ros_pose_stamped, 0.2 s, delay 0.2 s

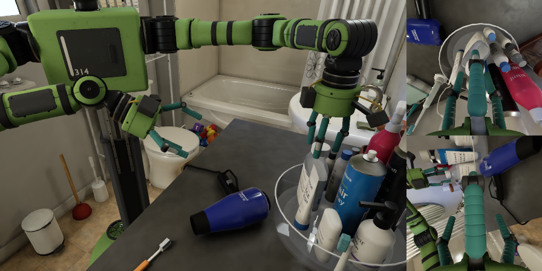R 419 198 206, 27 82 -50, 34 -57 -75, 102. L 508 478 196, 1 -1 -100, -62 79 -1, 52. Camera 896 98 515, -83 23 -52, 27 96 -1
right_pose: {position: {x: 0.4186, y: 0.1976, z: 0.2065}, orientation: {x: -0.862, y: -0.091, z: -0.203, w: 0.456}}
right_gripper: {position: 0.1019}
left_pose: {position: {x: 0.5082, y: 0.4777, z: 0.1956}, orientation: {x: -0.328, y: 0.945, z: -0.004, w: 0.001}}
left_gripper: {position: 0.0520}

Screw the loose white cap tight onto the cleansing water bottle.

right_pose: {position: {x: 0.4185, y: 0.1976, z: 0.2065}, orientation: {x: -0.862, y: -0.091, z: -0.203, w: 0.456}}
left_pose: {position: {x: 0.5021, y: 0.4770, z: 0.2389}, orientation: {x: -0.328, y: 0.945, z: 0.000, w: 0.002}}
left_gripper: {position: 0.0640}
